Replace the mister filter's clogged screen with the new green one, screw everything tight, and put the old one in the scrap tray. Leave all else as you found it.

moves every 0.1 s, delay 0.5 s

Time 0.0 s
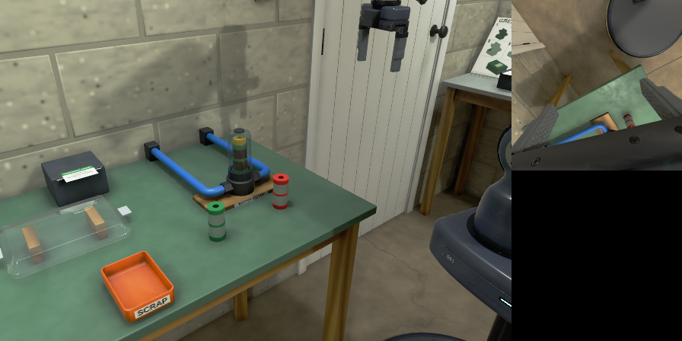C528 R571557489500600500541500409110e609479416

hold
B504503494
B513512480
B525523463
B534530450
B538532445
R499500500 B536530448
B527523461
B514512478
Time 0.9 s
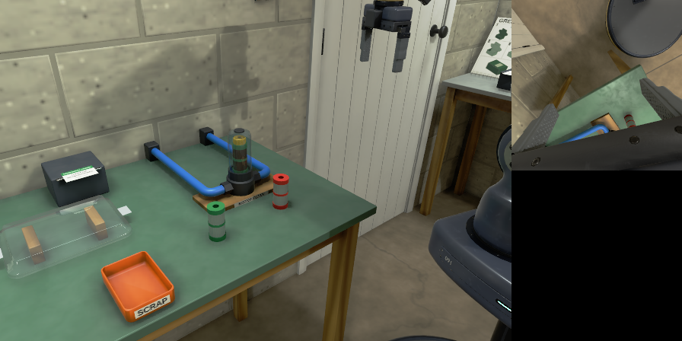C528 R573557488500600500537500407110e608480414

hold
hold
hold
hold
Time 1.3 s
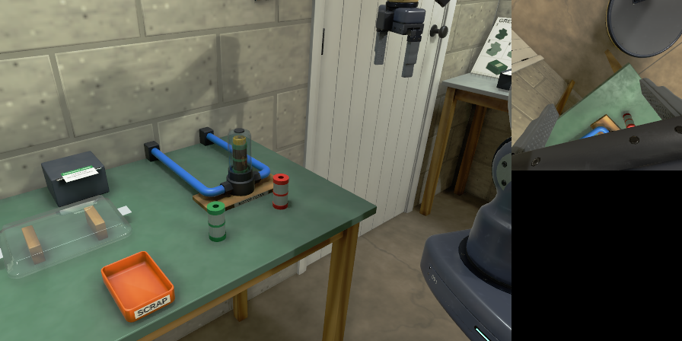C528 R576556476500600500523500403110e601479399

R497500499500501500500
R486503498500508500500
R473507497500516500500
R461510495500519500500
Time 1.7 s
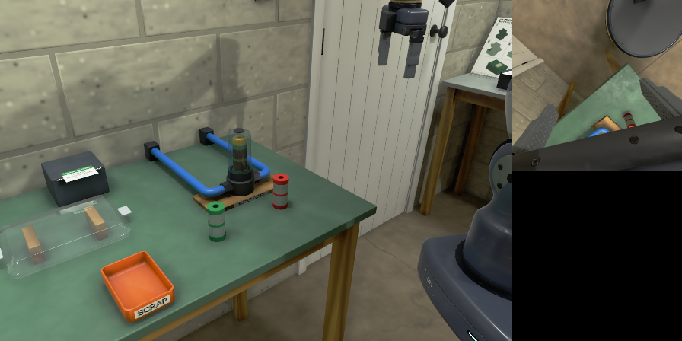C528 R577557476500600500520500402110e598480396

R452512494500520500500
R448513493500519500500
R448513493500519500500
R447512493500520501500
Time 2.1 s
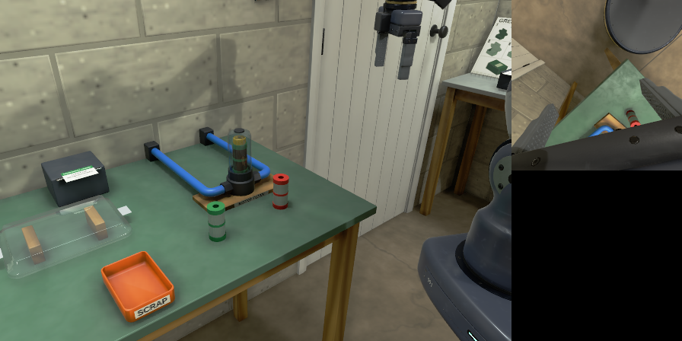C528 R573558475500600500512500401110e598480397

R446511492500520501500
R447511491500519501500
R448511492500519501500
R449511494500520500500
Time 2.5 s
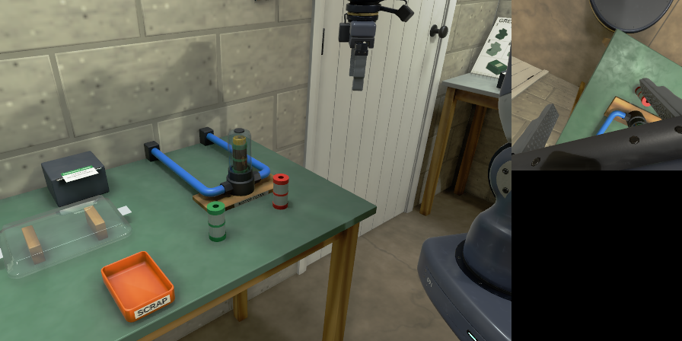C528 R553563472501600500483500401110e592481400

R449512494500520500500
R448513495500519501500
R450512495500519501500
R453512495500520501500
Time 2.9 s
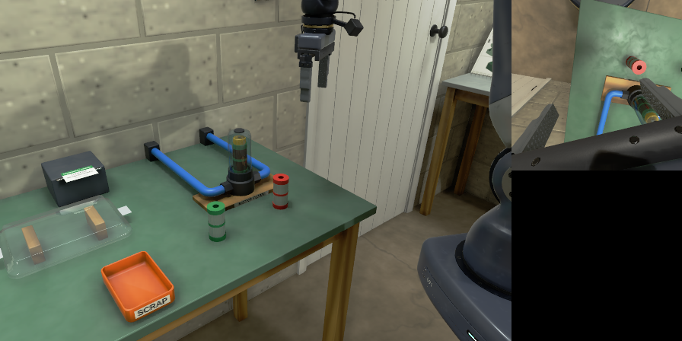C528 R530568469500600500455500411110e582484405

R458511494501520501500
R470508496501519501500
R481505497500518501500
R492502499500511501500
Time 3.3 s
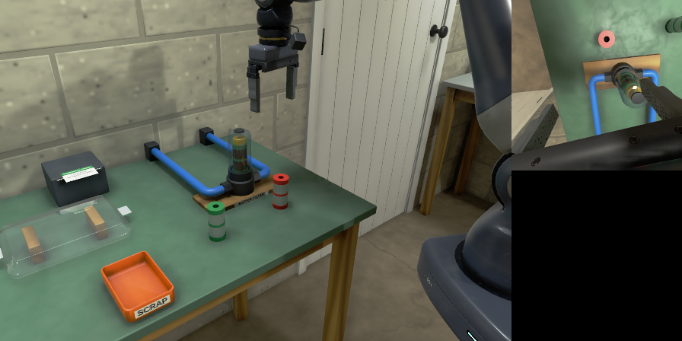C528 R507573466501600500431500428110e569491410

R498500499500503500500
hold
hold
hold
